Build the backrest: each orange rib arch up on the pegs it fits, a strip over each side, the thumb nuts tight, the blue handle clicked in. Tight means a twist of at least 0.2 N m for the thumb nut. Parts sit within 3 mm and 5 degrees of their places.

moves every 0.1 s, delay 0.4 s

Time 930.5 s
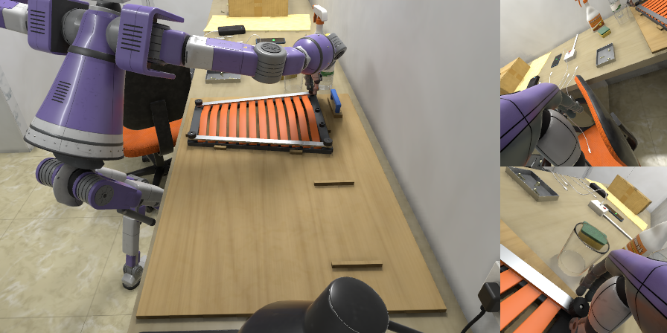C538 R557664580500600500476500597031t515524624i524570625m506570625r490540566e512608509 L342624626499600500410500456096t515512623i521394624m504394625r487393622e276573558

R519499490496511500500
R522500486
R516501482
R503500480
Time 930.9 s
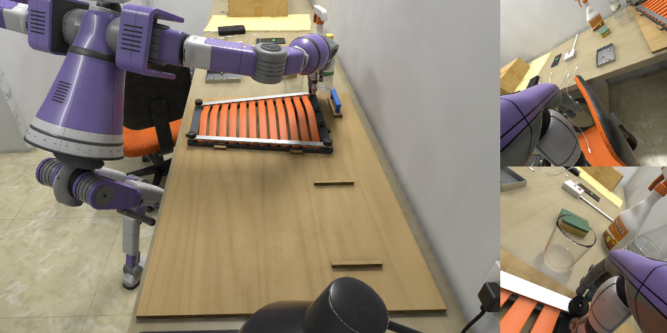C538 R558664579500600499509501600031t515524624i524570625m506570625r490540566e512605501 L342624626499600500410500456096t515512623i521394624m504394625r487393622e276573558

R486499483
R466499492
R453500502
R455502514
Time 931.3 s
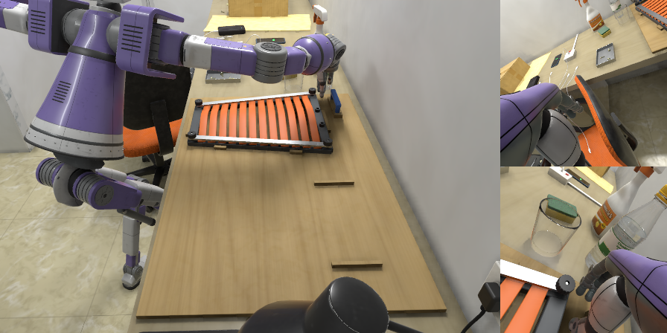C538 R565664573500600495514505599031t515524624i524570625m506570625r490540566e512605501 L342625626499600500410500456096t515512623i521394624m504394625r487393622e276573558

R471504521
R496503522
R514501517
R535499507e505506528
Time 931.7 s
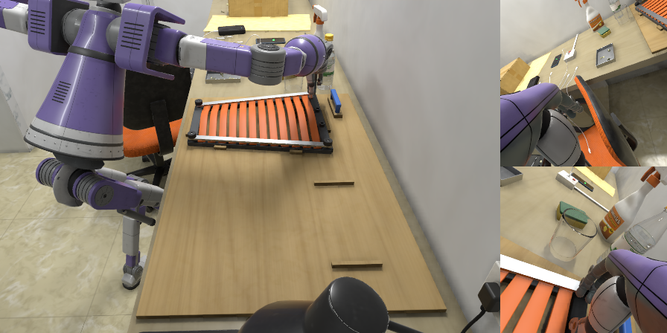C538 R552663570501600496514504599028t515524624i523569625m506566623r490540566e511601489 L342624626499600500410500456096t515512623i521394624m504394625r487393622e276573558

R547499497
R542499487500500500500
R523501482
R503500481
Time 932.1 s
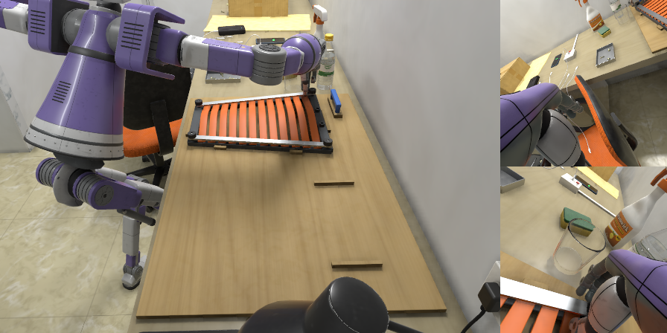C538 R550664578500600495514505599031t515524624i524570625m506570625r490540566e511603494 L342625626499600500410500456096t515512623i521394624m504394625r487393622e276573558

R486500483
R467500492
R452501502
R455501514
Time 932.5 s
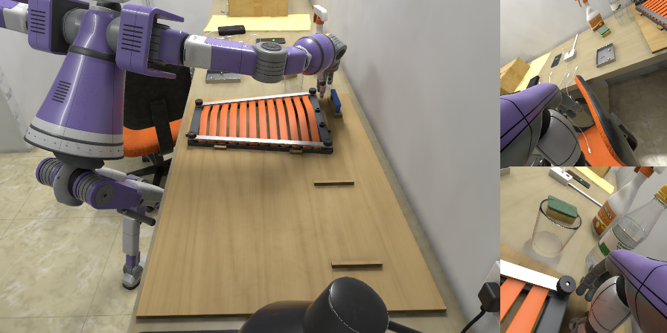C538 R565664573499600495513505599031t515524624i524570625m506570625r490540566e513605502 L342624626499600500410500456096t515512623i521394624m504394625r487393622e276573558

R472504521m501504502
R496502521
R513501517
R534499507
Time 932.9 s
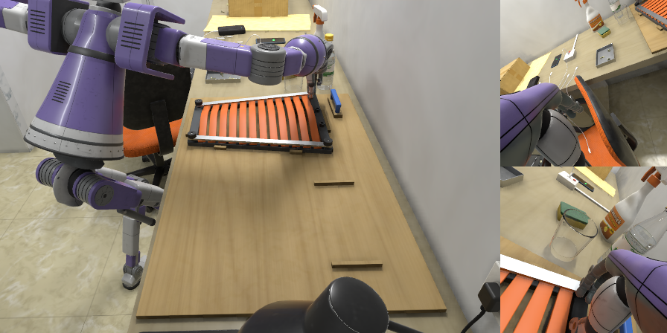C538 R555663570500600496514504599028t515524624i523568625m505566624r490540566e511601489 L342624626499600500410500456096t515512623i521394624m504394625r487393622e276573558

R547500498
R543500487
R524501482m500498499
R503499480
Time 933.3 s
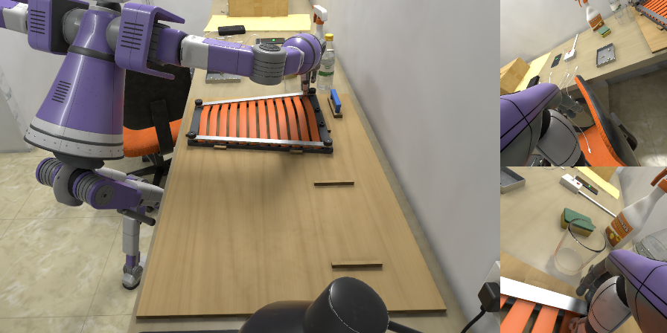C538 R550664578499600495513505599031t515524624i524570625m506570626r490540566e511603494 L342625626499600500410500456096t515512623i521394624m504394625r487393622e276573558

R486500483
R466500492
R453500503
R455501514
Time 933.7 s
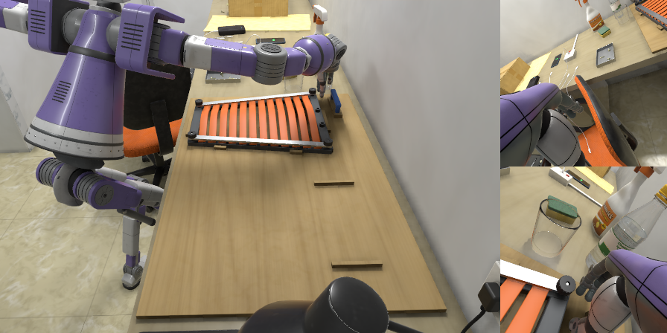C538 R565664574499600496513505599031t515524624i524570625m506570625r490540566e512606502 L342624626499600500410500456096t515512623i521394624m504394625r487393622e276573558

R472504520m501504502e502498505
R496502521m500504502
R513500517500499500500
R522501511503493500500m500500499
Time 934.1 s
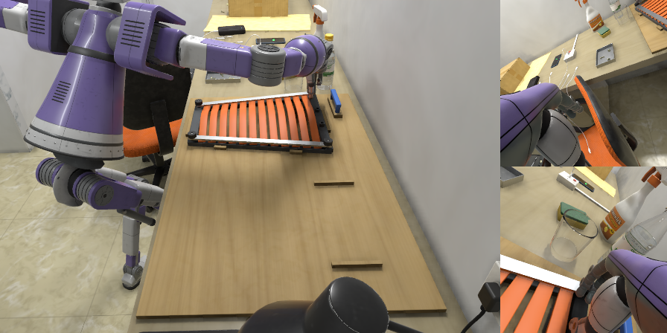C538 R552663571500600496514504599028t515524624i523569625m506565623r490540566e511602489 L342624626500600500410500456096t515512623i521394624m504394625r487393622e276573558

R526500507505485500500m500499499
R519501503504476500500
R508501502502472500500
R501500501500480499500
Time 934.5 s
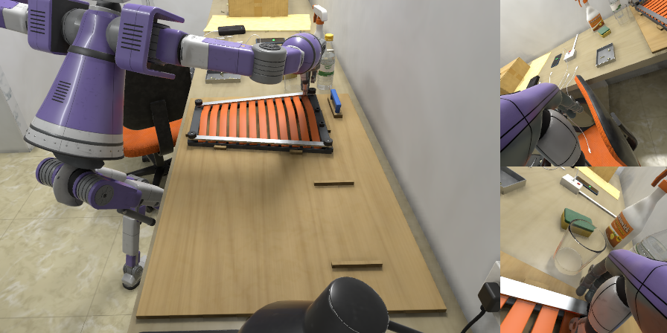C538 R550664578500600495513505599031t515524624i524570625m506570626r490540566e512603494 L342625626499600500410500456096t515512623i521394624m504394625r487393622e276573558

hold
hold
R500500500500500500500
hold
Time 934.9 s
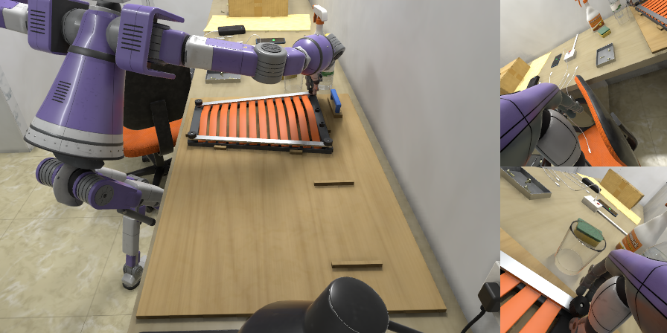C538 R557664580499600500483500599031t515524624i524570625m506570625r490540566e513607506 L342624626499600500410500456096t515512623i521394624m504394625r487393622e276573558

hold
R500501500t500502500i500497500m500498500
Rt500504500i500495500m500496500
Rt500504500i500495500m500496500
Rt500504500i500495500m500496500
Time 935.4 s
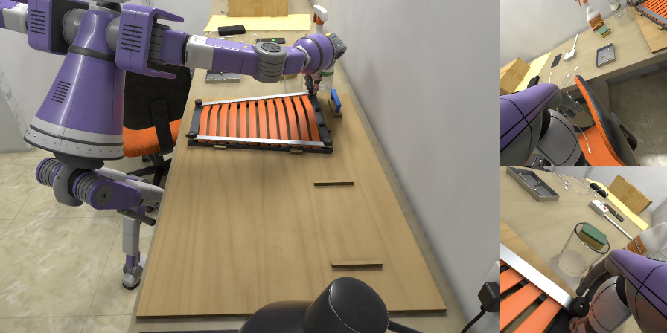C538 R557664580500600500476500597031t515524624i524570625m506570625r490540566e513608509 L342624626499600500410500456096t515512623i521394624m504394625r487393622e276573558

R500500500500501500500t500504500i500495500m500496500
Rt500499500i500499500m500501500
Rt501512497i499494498m500495498r500500499
R500501500500502500500t503525491i498488495m499489495r500500497
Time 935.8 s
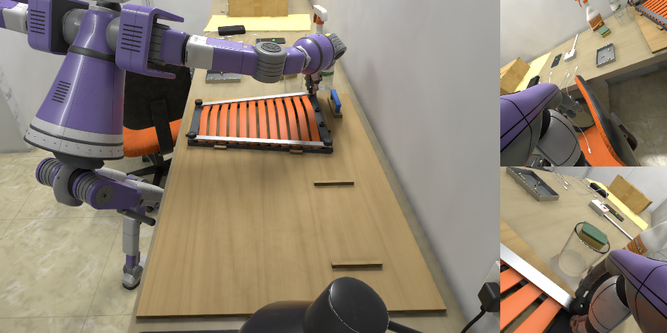C538 R557664580500600500476500597023t515528624i524565625m506566625r490540566e513608509 L342624626499600500410500456096t515512623i521394624m504394625r487393622e276573558

R500500500500512500500t504534486i497483494m499484493
R500500500500523500500t504532486r500500497
R500500500500530500500t504532486i497483494m500485494r500500497
R500500500500531500500t506532486r500500497
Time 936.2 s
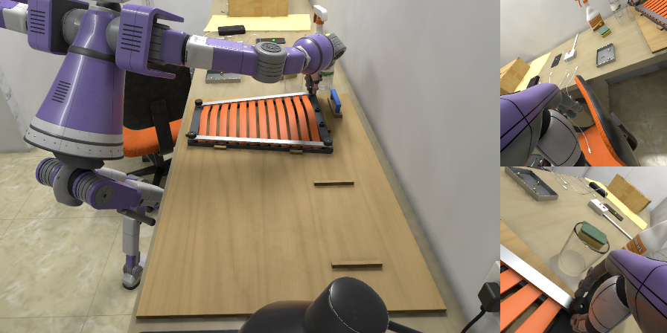C538 R557664580500600500477500597019t515529624i524563625m506564625r490540566e513608508 L342625626499600500410500456096t515512623i521394624m504394625r487393622e276573558

R501500500500531500500t507529488i497485495m500486494r500500497
R501500500501531500500t510532486i497484494m499484493r500501497
R501500500501531500500t510529488i497486495m499485493
R501500500500531500500t511532486i497485494m499483493r500501498
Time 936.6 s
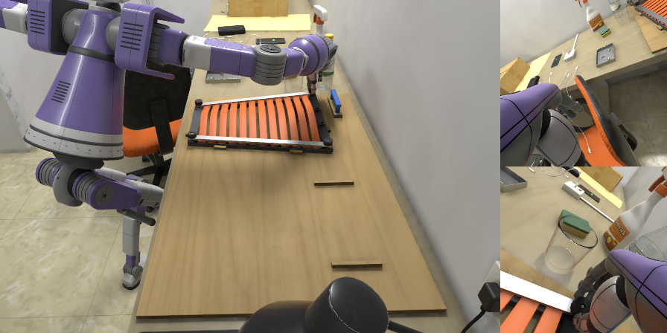C538 R557664580500600500504500600017t512531623i524562625m506564625r490540562e512606500 L342624626500600500410500456096t515512623i521394624m504394625r487393622e276573558

R501500500500531500500t512532486r500501498
R501499500500530500500t513532486i496485494
R502499499500520500500t514532486m499483492r500501499
hold
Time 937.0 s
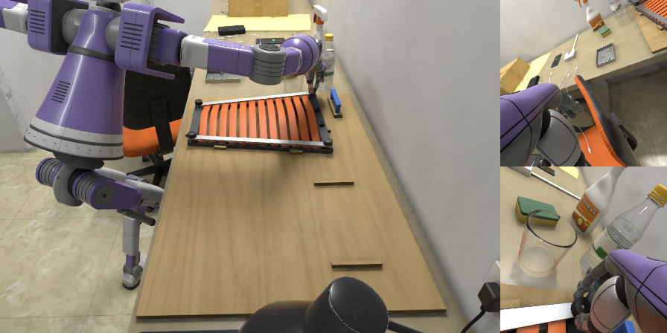C538 R557664580500600500550500587016t509531623i525561625m506564625r490541558e511603494 L342624626500600500410500456096t515512623i521394624m504394625r487393622e276573558

hold
Rt515532486r499501500
Rt512525491i497488496m501488495r500501500
Rt504509498i499496499m500496499r501500500
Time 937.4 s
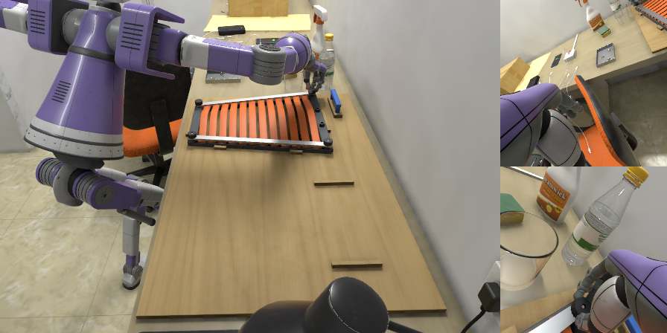C538 R557664580500600500575499566015t509532623i525560625m505563625r490542556e512603494 L342625626499600500410500456096t515512623i521394624m504394625r487393622e276573558

R500499500t500499500i500501500m500501500r501499500
Rt500499500i500501500r500499500
Rt501499500i500502500m500501500
R500500500500499500500t501498500i500502500m500502500
R500500501500495500500t502495500i499505500m500505500r500500502
R500500500499482501500t504495501i499506500m501505500r500499505
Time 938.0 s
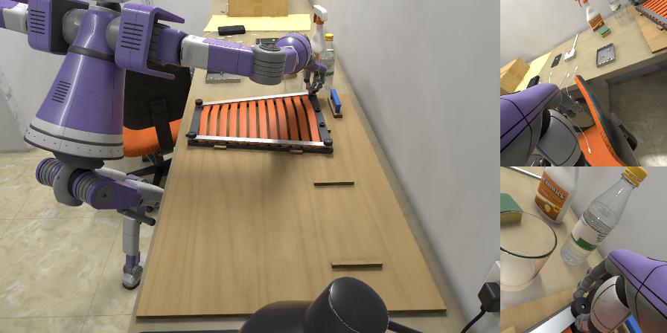C538 R557664580500600500575500566018t508530624i525561625m505564625r491543556e512603494 L342625626499600500410500456096t515512623i521394624m504394625r487393622e276573558

R500500500499469501500t504497501i499504500m501502500r500499505e500495499
R501499500501462500500t503499500m501499500r500499506
R501499500501461499500t502501500r500499505
R501500500501460500500
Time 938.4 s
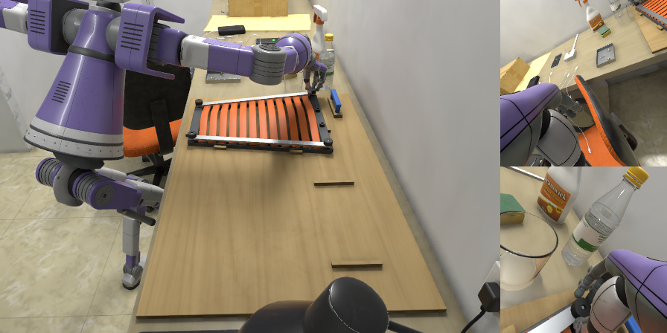C538 R557664580500600500572500570026t510526624i525566625m505569625r490542557e512603494 L342624626499600500410500456096t515512623i521394624m504394625r487393622e276573558

R500500500500456500500t501500500
R500501500500455500500t501500500r500500501
R500500501500468500500
R499500501500485500500
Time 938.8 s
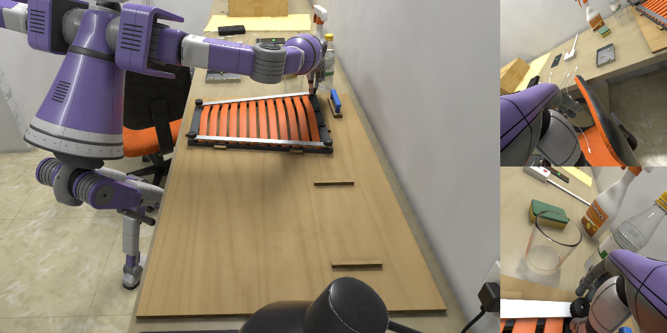C538 R557664580500600500527500596029t514525624i524569625m506569625r490540565e512603495 L342625626500600500410500456096t515512623i521394624m504394625r487393622e276573558

hold
R500500500
hold
Rt500502500i500498500m500498500
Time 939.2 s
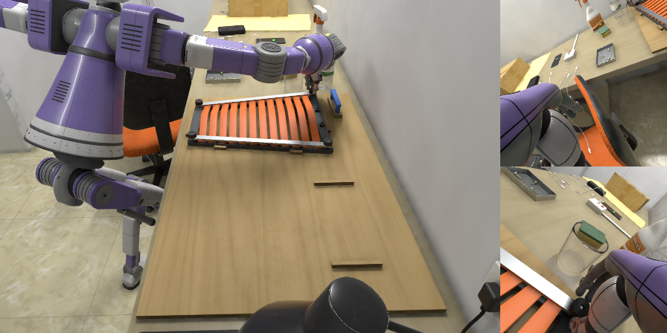C538 R557664580500600500477500597029t515525624i524569625m506569625r490540566e512608508 L342625626499600500410500456096t515512623i521394624m504394625r487393622e276573558

R501501499t500505500i500495500m500495500
R501501498
R501501498t500504500i500495500m500495500
R501500499500501500500t500499500i500495500m501500500
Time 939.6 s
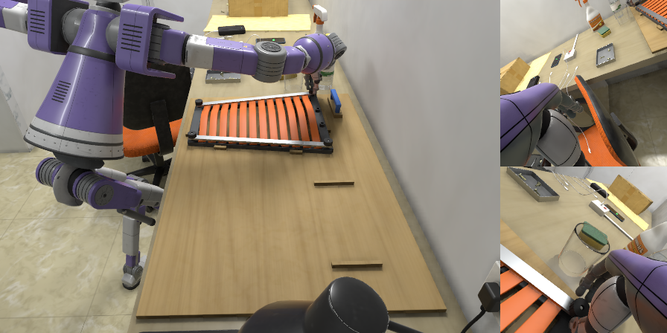C538 R557664580500600500476500597029t515525624i524569625m506568625r490540566e512608509 L342625626499600500410500456096t515512623i521394624m504394625r487393622e276573558

Rt500505499i499497499m500497499
Rt502518494i498492497m500491496r500500498
Rt503530488i497486494m499485493r500500497
R500500500500502500500t503525490i498487495m499486494
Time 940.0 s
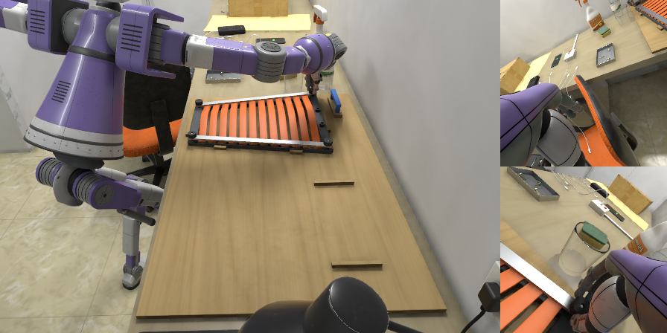C538 R558664580500600500476500597021t515528624i524564626m506565626r490540566e512608509 L342625626499600500410500456096t515512623i521394624m504394625r487393622e276573558

R500500500500509500500t502521492i498488496m499488495r500500497
R500499500500518500500t502521492r500500497
R500499500500523500500t503522492r500500497
R500499500501524500500t505526490i497486495m500487494r500500497
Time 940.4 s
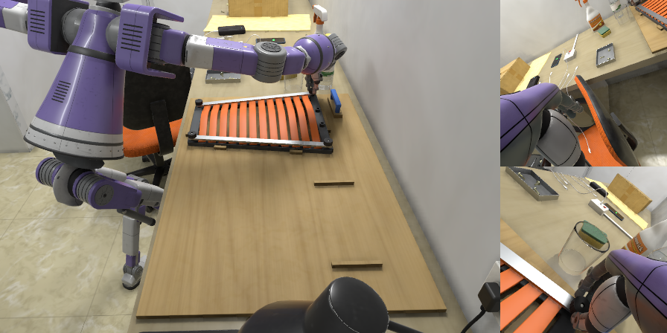C538 R558664580500600500477500597017t515531623i524563625m506564625r490540564e512608509 L342625626499600500410500456096t515512623i521394624m504394625r487393622e276573558

R501499500501524500500t507529488i497485494m500485493
R501499500500525500500t509531487m500484493r500501497
R501499500500525500500
R501499500500524499500t511531487
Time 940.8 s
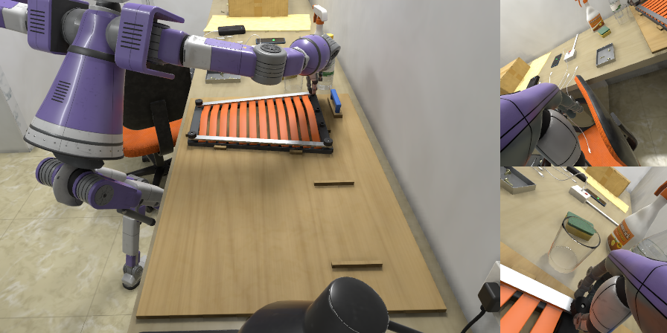C538 R557664580500600499497501600017t512531623i524563625m505563625r490540560e512606502 L342624626500600500410500456096t515512623i521394624m504394625r487393622e276573558

R501499500501516499500r499501499
hold
Rt513531486i496486495m500483492r500502499
hold
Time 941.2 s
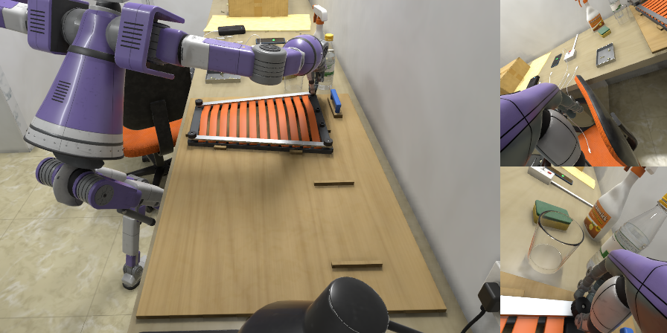C538 R557664580500600500535500594016t510532623i525561624m505564625r490541557e512604496 L342625626499600500410500456096t515512623i521394624m504394625r487393622e276573558

R501499500500502501500
R501499500500507501500t514531486i497484494
R501499500500512500500
R500499500500511500500e501496500
Rt516531486
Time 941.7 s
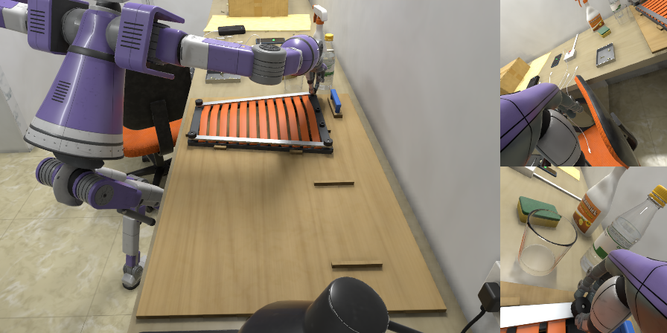C538 R557664580501600501543499590016t510532623i524562625m506564625r490543556e511603494 L342625626499600500410500456096t515512623i521394624m504394625r487393622e276573558

hold
hold
Rt518532486
hold
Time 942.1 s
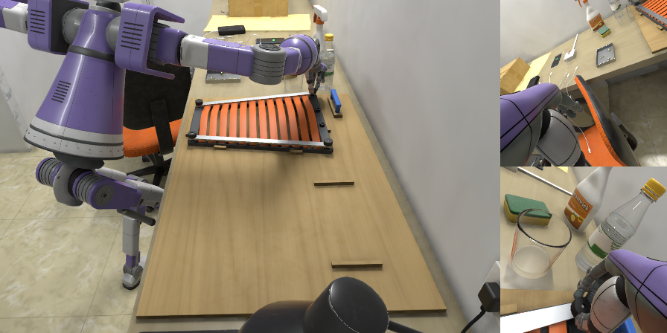C538 R557664580500600501553499585016t509532623i525562625m507564625r490544556e511602494 L342625626499600500410500456096t515512623i521394624m504394625r487393622e276573558

R500499499
R500499499499501500500t519532485i496484494
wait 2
R499499499500507500500t520532485i495483493
R499499500500513500500
R498499500500511500500
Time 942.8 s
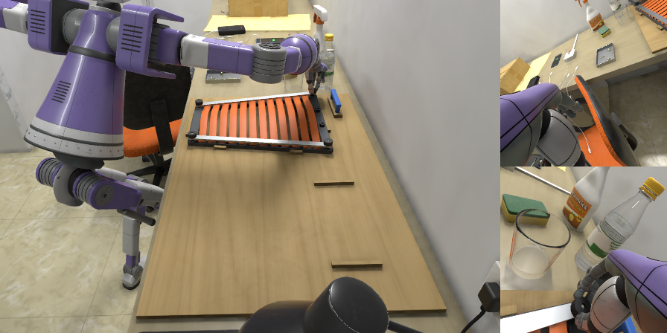C538 R557664580500600500554500584016t510532623i525562625m507564625r490544556e512602494 L342624626499600500410500456096t515512623i521394624m504394625r487393622e276573558

hold
hold
hold
Rt511517495i499491497m499491496
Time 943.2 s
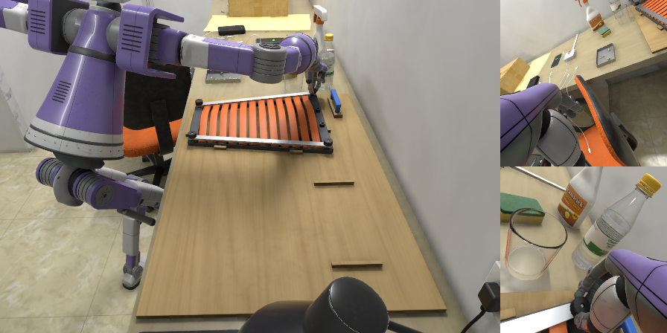C538 R557664580500600500561500580016t511532623i524563625m507563625r490544556e512602494 L342624626499600500410500456096t515512623i521394624m504394625r487393622e276573558

Rt500499500i500499500m500499500
Ri500501500m500501500
Rt501498500i499502500m500501500
Rt501498500i499502500m500501500
R500500500500501500500t501498500i500502500m500501499
Rt503495500i500504499m500503499r500498504
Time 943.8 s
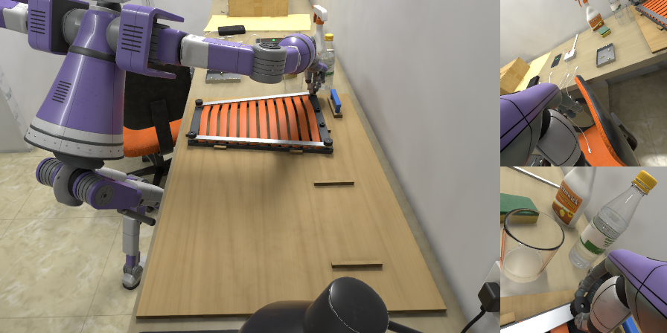C538 R557664580500600500563500577017t510532623i524563625m507564625r490544556e511602493 L342624626499600500410500456096t515512623i521394624m504394625r487393622e276573558

Rt504496501i500504500m500504499r500497506
Ri500501500m499502500r500497507
Rm499499500r500499506
Rt501500500r500500504
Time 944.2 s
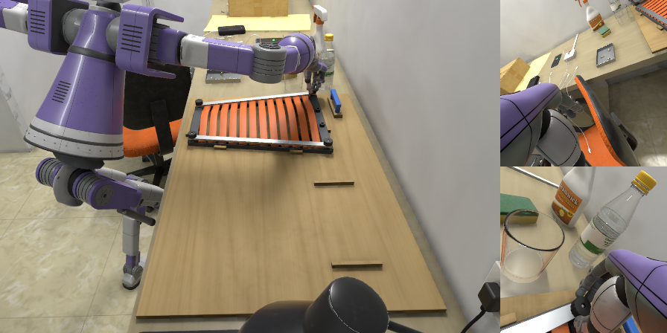C538 R557664580500600500564500577023t510529623i523566626m507567626r490544556e511602493 L342625626499600500410500456096t515512623i521394624m504394625r487393622e276573558

Rt501500500
Rr500500501
hold
hold
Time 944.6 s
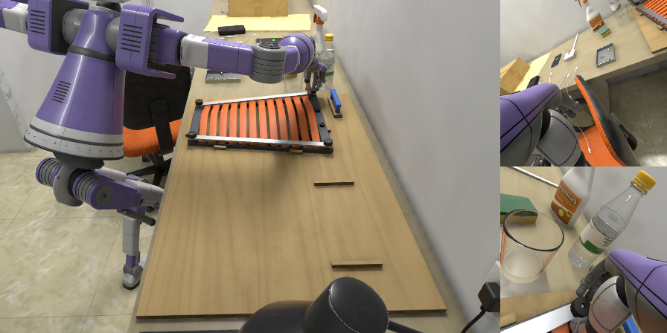C538 R557664580500600500564500576030t514524624i523569625m506570625r490540563e511602494 L342625626499600500410500456096t515512623i521394624m504394625r487393622e276573558

R500500500500499500500
R501499500500495500500
R501499500500483500500
R500500499500470500500
R501500499500462500500
R501500500500460500500
